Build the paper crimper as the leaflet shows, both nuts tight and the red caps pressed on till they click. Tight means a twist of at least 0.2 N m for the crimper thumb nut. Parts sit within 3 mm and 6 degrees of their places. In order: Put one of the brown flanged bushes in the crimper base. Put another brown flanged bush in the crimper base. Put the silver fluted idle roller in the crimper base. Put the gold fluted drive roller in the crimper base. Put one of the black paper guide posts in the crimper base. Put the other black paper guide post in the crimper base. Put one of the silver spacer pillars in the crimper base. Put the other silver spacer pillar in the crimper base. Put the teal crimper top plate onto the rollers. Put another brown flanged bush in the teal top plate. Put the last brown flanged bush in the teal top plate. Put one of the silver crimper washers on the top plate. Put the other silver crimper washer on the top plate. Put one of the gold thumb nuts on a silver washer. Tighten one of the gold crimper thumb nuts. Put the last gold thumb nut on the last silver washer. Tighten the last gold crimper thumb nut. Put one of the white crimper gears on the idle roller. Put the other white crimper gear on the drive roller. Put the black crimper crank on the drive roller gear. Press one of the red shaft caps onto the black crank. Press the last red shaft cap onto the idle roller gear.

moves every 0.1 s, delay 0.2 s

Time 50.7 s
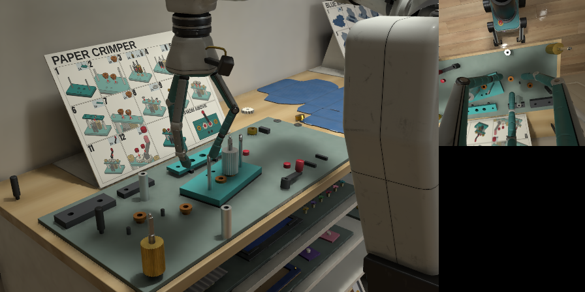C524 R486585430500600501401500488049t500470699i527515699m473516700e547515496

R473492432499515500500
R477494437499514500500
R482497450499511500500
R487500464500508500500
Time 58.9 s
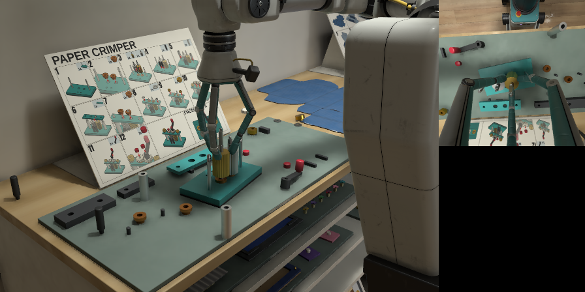C524 R499599468501600499403501475029t500479699i517511699m481511699e581528507

R500500499
hold
hold
R500503498501500500500
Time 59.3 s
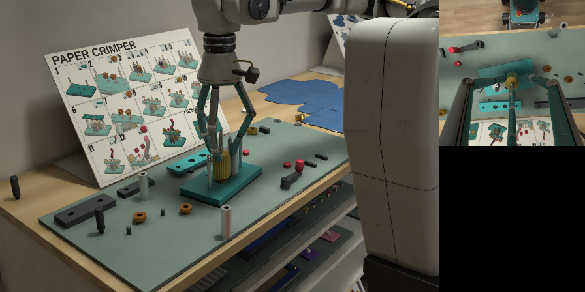C524 R499599468501600498403501475029t500479699i518510699m481512699e581528507

R499506497502501501500m513491495
hold
hold
R500500498
hold
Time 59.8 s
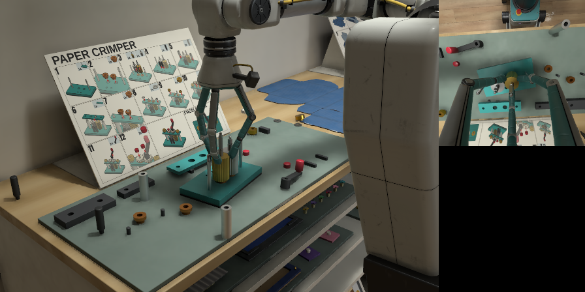C524 R499601468500600500403500476029t500479699i518510699m481511699e581529507

hold
Rt500504499i495498499m506496498
Rt500500501i500500501m500500501
Rt500499500i501500500m499500500
Rt500498500i501501500m499501500
R500500499t500498499i502501499m498501499
Rt500497500i502502500m498501500
Rt500493500i507504500m494503500
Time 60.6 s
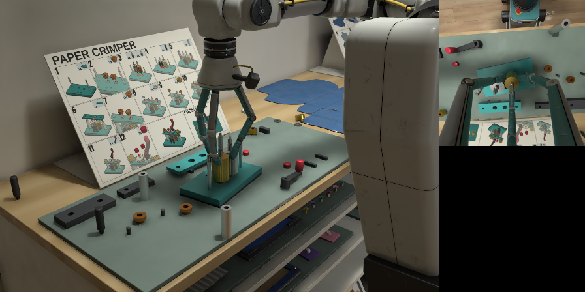C524 R499601468500600500403500476033t500477699i520511700m480512700e581529507

hold
hold
hold
Rt500499500
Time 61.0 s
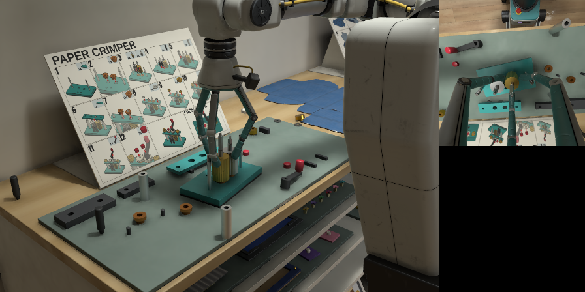C524 R499601468500600500403500476047t500470699i526515700m474515699e581529507

hold
R500493499
R500483499
R498467498
R495450495
R484448487500504500500e482470495
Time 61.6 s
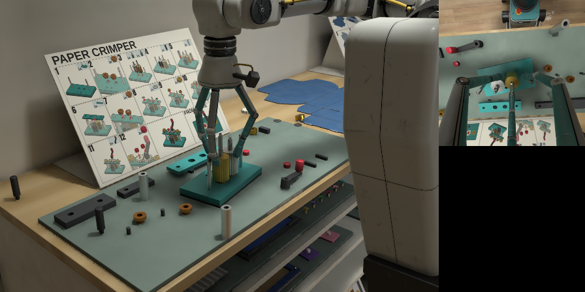C524 R499598468500600500403500476049t500469699i527515700m474515699e581527507

R469460473500511499500
R454482462500517499500
R443501456500520499500
R439514454500521500500
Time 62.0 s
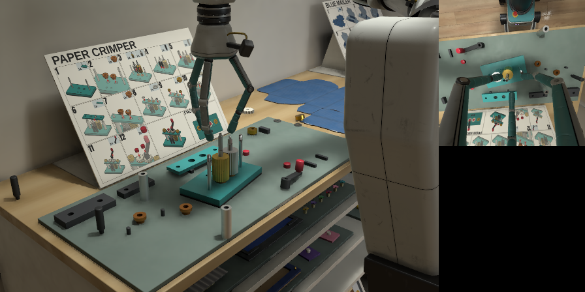C524 R493584463500600500402500482049t500469699i527515699m474515699e570518504

R438519453500521501500
R439520453500521501500e435507472
R440520455500521501500e438506468
R442519457500521501500e443505466
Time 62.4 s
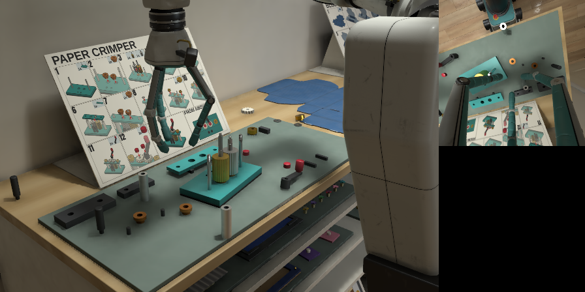C524 R473588449501600500400501506049t500469699i527515699m474515699e546519496

R444517457500520501500
R452515462500517502500
R464515470501512501500
R478512481500508501500
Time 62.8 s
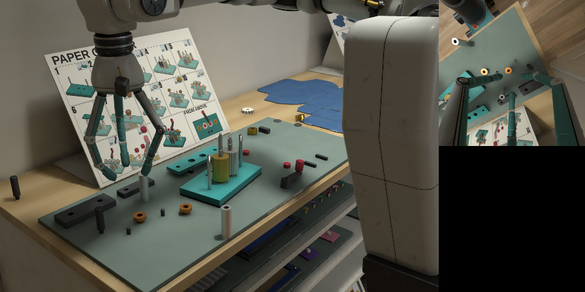C524 R454594434502600499404502529049t500469699i527515699m474515699e526521484

R489507490
R496503496
hold
hold
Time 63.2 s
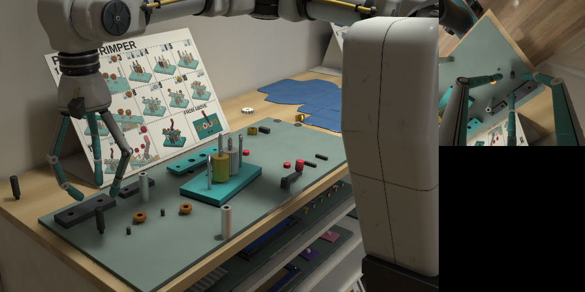C524 R447598428501600499408501538049t500469699i527515699m474515699e521523480

hold
R501504497t500502500i497499500m502498500
R502510496t500505500i496498500m504497500
R503515495501500500500i496498500
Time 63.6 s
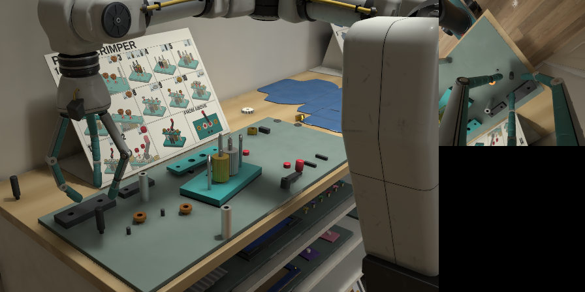C524 R447599428501600499408501538048t500469699i526515699m474515699e521523480

R502518496t500505500i496498500m504498500
R501517497t500505500i496498500m504498500
R500515497t500501500i499499500m501500500
R500510498t500507498i491494497m510495497
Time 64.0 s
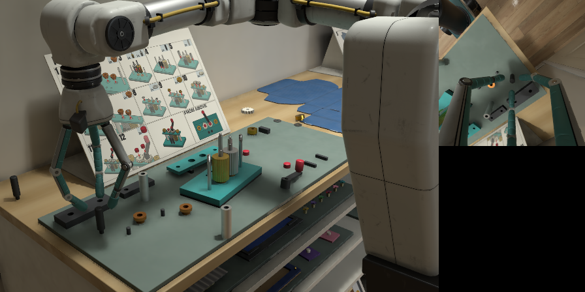C524 R447604427501600500408501538036t500476699i521512699m479512699e521526480

Rt500501500i498499500m502499500
Rt500505499i493496498m507496498
Rt500498502i503502502m496502502
Rt500499501
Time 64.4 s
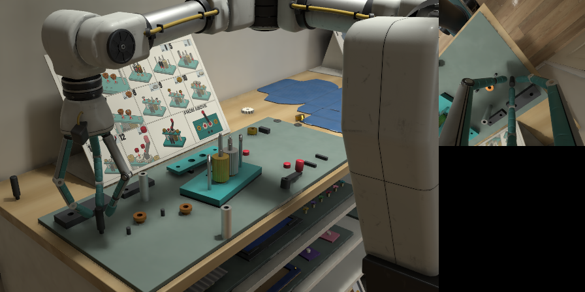C524 R447607427500600500408500538023t500481698i515509698m485509698e521528480

hold
Rt500505500i496498500m504498500
hold
Rt500506500
Rt500505500i496498500m504497500
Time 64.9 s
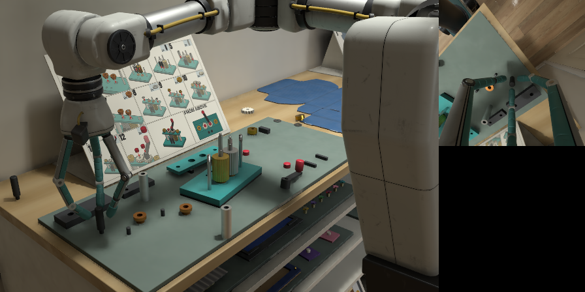C524 R447607427500600500408500538024t500482700i516509700m484510700e521528480

Rt500505500i496498500m504498500
Rt500505500i496498500m504498500
Rt500505500i496498500m504498500
Rt500502499i497498499m503498499
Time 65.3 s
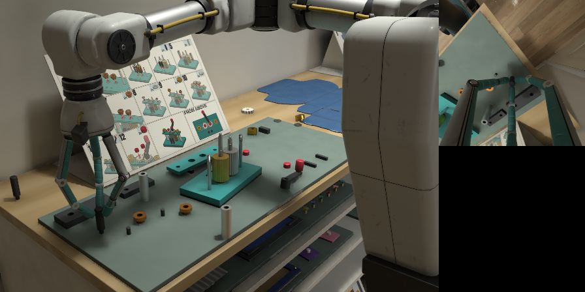C524 R447607427501600500408500538013t500488700i511507699m489507699e521528480

Rt500506497i492495496m508495496
Rt500508496i489493495m511493495
Rm510494496
Ri490494496
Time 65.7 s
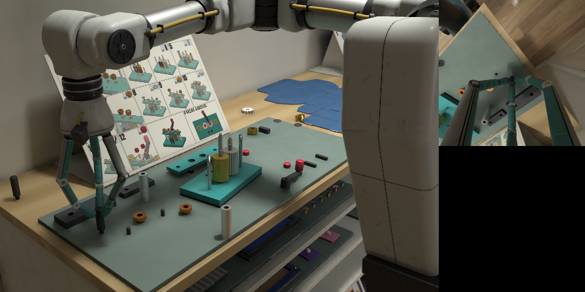C524 R447607427501600500408500538010t500490699i510506699m490506699e521528480

Rt500507498
hold
hold
R501490501
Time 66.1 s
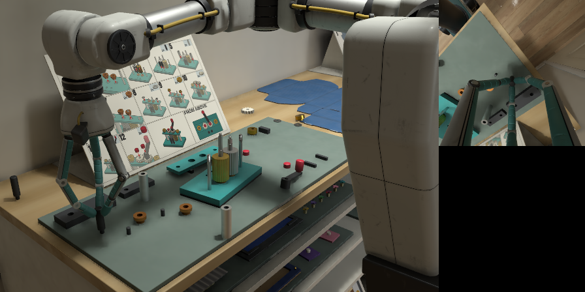C524 R447607427501600500408500538009t500490699i510506699m490506699e521528480

R504481504500501500500
R512476513500509501500
R521477523500518501500e527485522
R532482534500527501500e537488529
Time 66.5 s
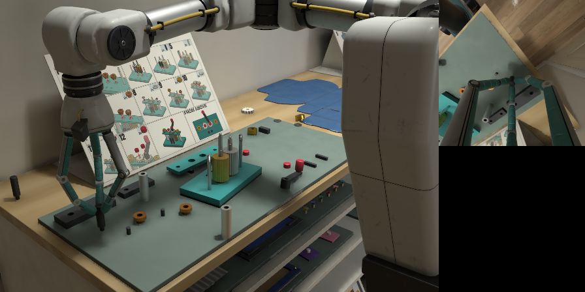C524 R448604428500600500408500539009t500490699i510506699m490506699e523526481

R540488540499532500500e547490534
R545490544499535500500
R547491545499536500500
R545492544500536500500
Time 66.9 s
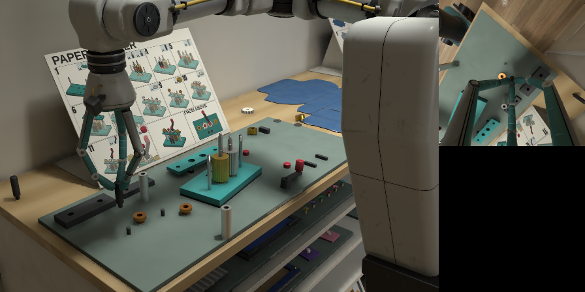C524 R458598439499600500423499564009t500490699i510506699m490506699e537522492

R543493543500535500500
R542494543500535500500
R543493544500536500500e559496519
R544493545500536500500e563496517
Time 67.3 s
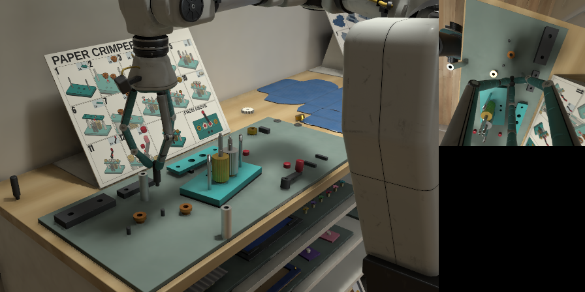C524 R473596454498600499455500589009t500490699i510506699m490506699e555521501

R544493544500535501500e562498513
R539498538500532500500e555502510
R532503530500528500500e543503506
R522510521500520500500e531507504
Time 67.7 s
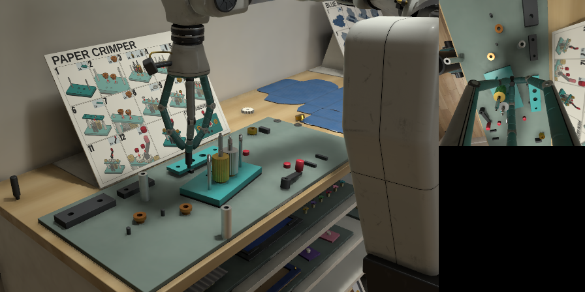C524 R487594469496600500494500600009t500490699i510506699m490506699e575520506

R514515513500511500500
R508518507i489495496m510495496
R504519504
R502514501
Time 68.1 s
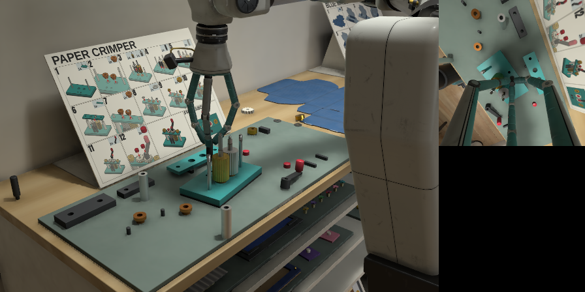C524 R495598476496600500516501599009t500490699i510506699m490506699e583523507

hold
hold
hold
hold
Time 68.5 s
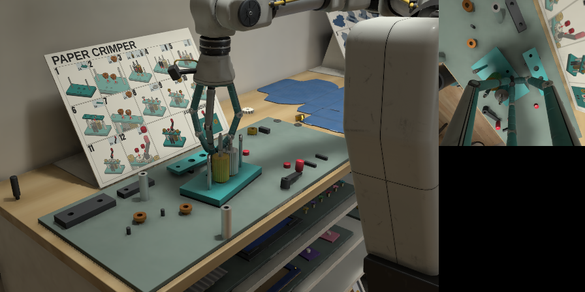C524 R496602477496600500516501599009t500490699i510506699m490506699e583525507

hold
R501500499
hold
R501501499m511496496
R501501499
R501501499
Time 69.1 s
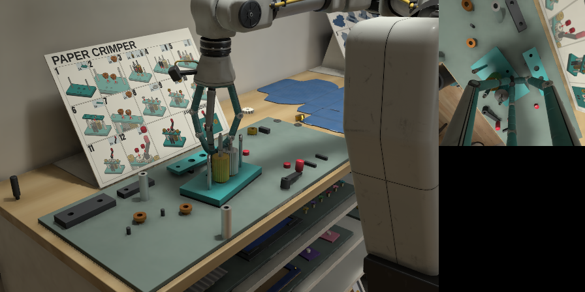C524 R496603477496600500516500599009t500490699i510506699m490506699e584525507

R501501499
hold
hold
R500500499
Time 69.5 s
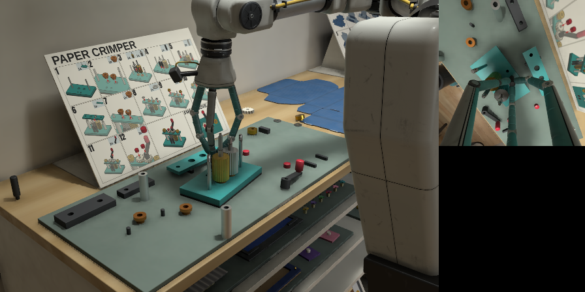C524 R496603477496600500516501599009t500490699i510506699m490506699e584525507

hold
R501501499
hold
hold
hold
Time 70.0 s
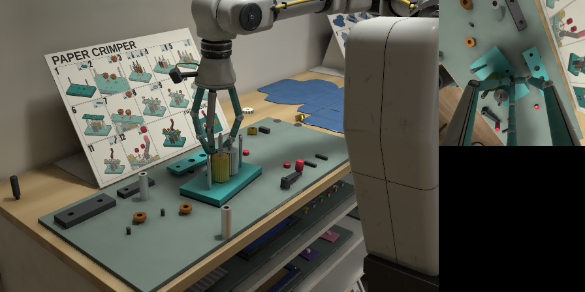C524 R496604477496600500516501599009t500490699i510506699m490506699e584525507

R498502498501501499500
R497504497502501498500
R497504497
hold
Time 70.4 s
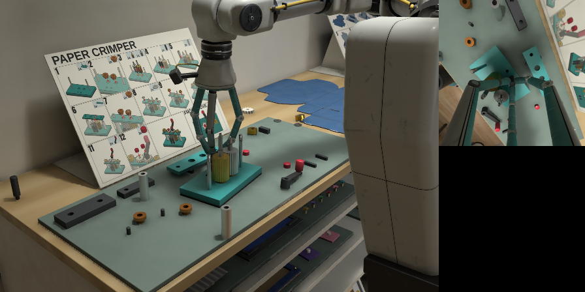C524 R496605477497600501517500599009t500490699i510506699m490506699e583526507

hold
R500500498501500500500
hold
hold
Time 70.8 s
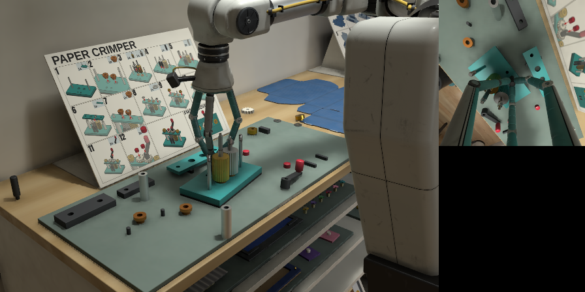C524 R496605477498600502517499598009t500490699i510506699m490506699e582526507

hold
Rt500503499i494497498m505497498
Rt500499500i500500501m500500501
Ri501500500m499501500
Rt500498500i501501500m499501500
Rt500498500i502501499m498501499
Rt500497500i502501500m498501500
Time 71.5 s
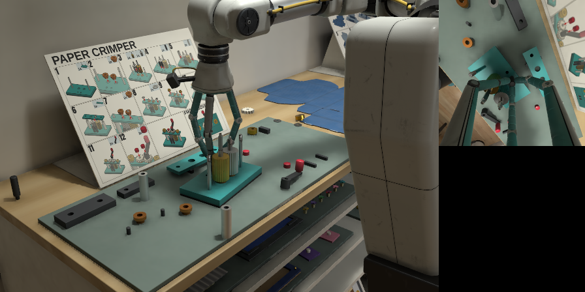C524 R495605477498600502517498598013t500489699i511507700m489507699e581526507

Rt500492500i507504500m493504500
Rt500492500i506503500m494503500
hold
hold
